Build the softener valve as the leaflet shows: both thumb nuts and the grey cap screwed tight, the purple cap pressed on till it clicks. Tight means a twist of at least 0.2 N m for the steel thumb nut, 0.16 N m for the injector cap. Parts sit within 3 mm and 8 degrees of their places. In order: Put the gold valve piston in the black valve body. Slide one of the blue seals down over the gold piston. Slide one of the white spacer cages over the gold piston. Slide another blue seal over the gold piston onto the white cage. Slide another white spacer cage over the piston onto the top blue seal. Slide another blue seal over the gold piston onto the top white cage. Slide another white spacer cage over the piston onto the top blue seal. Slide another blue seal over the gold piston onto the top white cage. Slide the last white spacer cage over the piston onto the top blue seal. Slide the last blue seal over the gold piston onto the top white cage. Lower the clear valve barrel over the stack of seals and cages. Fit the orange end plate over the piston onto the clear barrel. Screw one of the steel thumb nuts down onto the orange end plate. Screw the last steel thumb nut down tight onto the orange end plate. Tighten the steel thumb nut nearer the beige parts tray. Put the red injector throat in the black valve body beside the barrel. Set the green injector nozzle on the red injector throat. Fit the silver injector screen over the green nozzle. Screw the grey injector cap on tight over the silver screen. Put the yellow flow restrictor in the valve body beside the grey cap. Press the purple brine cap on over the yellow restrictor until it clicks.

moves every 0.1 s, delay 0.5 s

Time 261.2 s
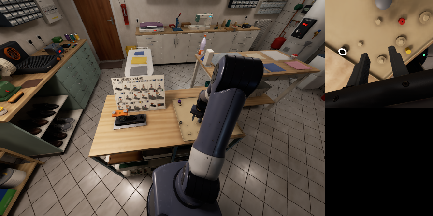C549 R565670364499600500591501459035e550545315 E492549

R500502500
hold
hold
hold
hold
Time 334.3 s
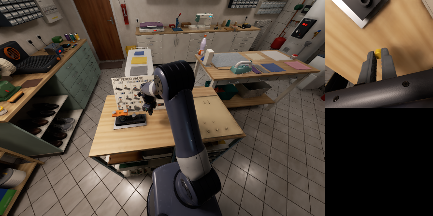C549 R470661378500600500525500597011e503551319 E492549

R500509500
hold
hold
hold
hold
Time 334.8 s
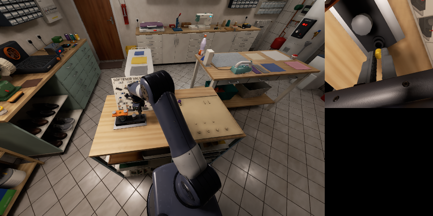C549 R455668383500600500511500599011e493561324 E492549

hold
R502498499
hold
R502499499
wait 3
R502501499
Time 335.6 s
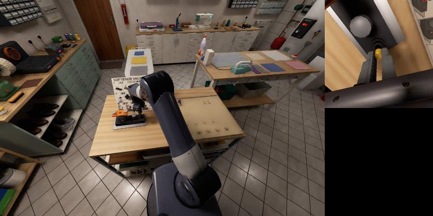C549 R455669383499600501511500599011e493561325 E492549

R502503498
R502504498
R502504498
R502504498
R502504499
R501504499
R501504499
R501503499
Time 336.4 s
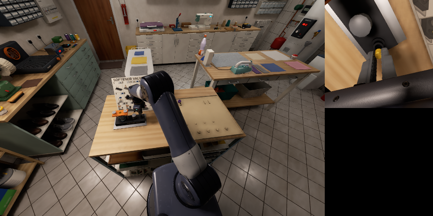C549 R455670382499600501511499599011e493561325 E492549

R501503500
R501503500
R501502499
R501501499
R501501499
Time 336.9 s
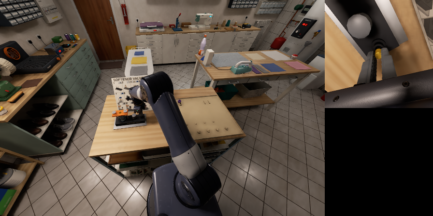C549 R456673382499600501511500599011e493563326 E492549

R501502499
R501503499
R502503499
R502502499
hold
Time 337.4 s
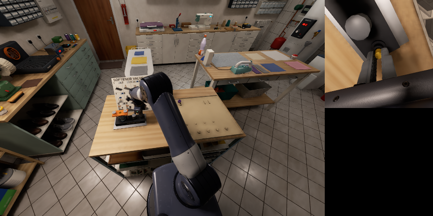C549 R455675382499600501511499599011e492563326 E492549

hold
R502499499500500500530
hold
hold
hold
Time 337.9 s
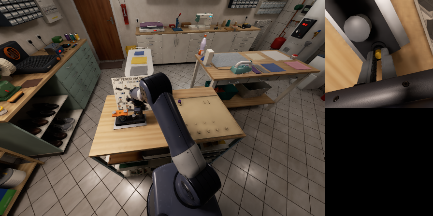C549 R455676382499600501511499599011e492564327 E492549

R500499500
hold
hold
R502493499
R504483500
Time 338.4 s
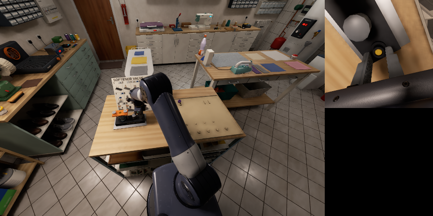C549 R456676382499600501511500599035e492564327 E492549

R512476506500501500500
R524473514500503500500
R538478523500507500500
R548486529500510500500
R554494533500513500500
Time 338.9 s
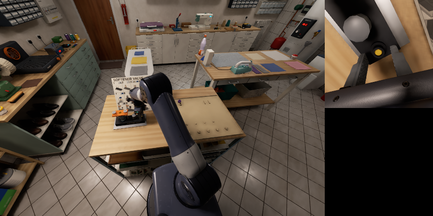C549 R456674382499600501511500599041e493562326 E492549

R555499534500516500500
R554502533500517500500
R554503533500518499500
R554503533500518499500
R555503534500519500500
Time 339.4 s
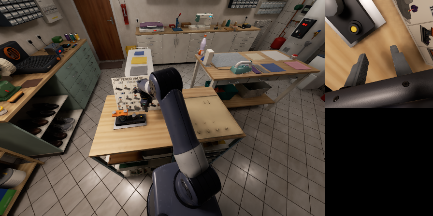C549 R474664394499600501523500597041e505560330 E492549

R554503533500518500500
R553504533500517499500
R552507532501515499500
R549510530501513500500
R541513525500510500500
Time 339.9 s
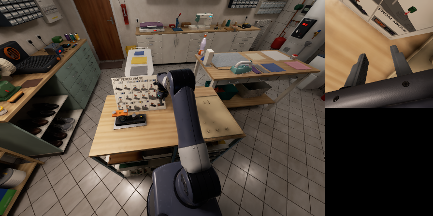C549 R504665413500600500554500584041e519568341 E492549

R531518519500507500500
R519519511501504499500
R508516504
R502509501
hold
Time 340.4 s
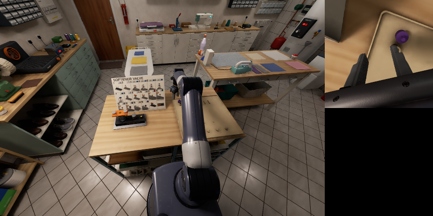C549 R532670431499600500576501565041e533587351 E492549

hold
hold
hold
hold
R499500499
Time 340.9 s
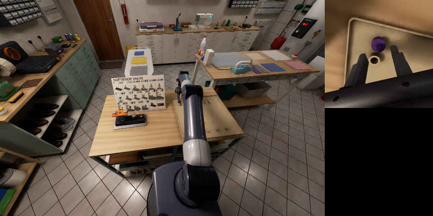C549 R539678435500600500579500561041e535595354 E492549

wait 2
R500500498
R500507498
R500515499
R500520499
R500520499
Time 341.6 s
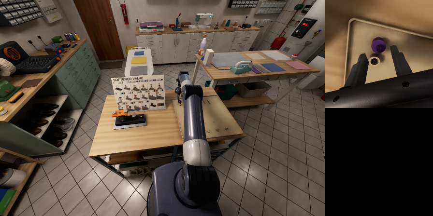C549 R539678435500600500579500561041e535595354 E492549

R500517499
R500511499
R500505499
hold
hold
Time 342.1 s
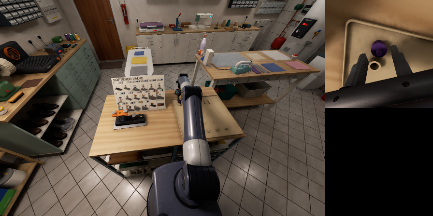C549 R539685435500600500579500561041e535599355 E492549

hold
R500499499500500500480
hold
hold
hold
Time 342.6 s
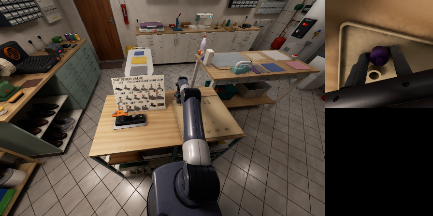C549 R538689435500600500579500561041e535601355 E492549

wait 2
R501494499500500500490
R501485499
R497475497
R492467493
R481466487500497500500
R468470479500493500500
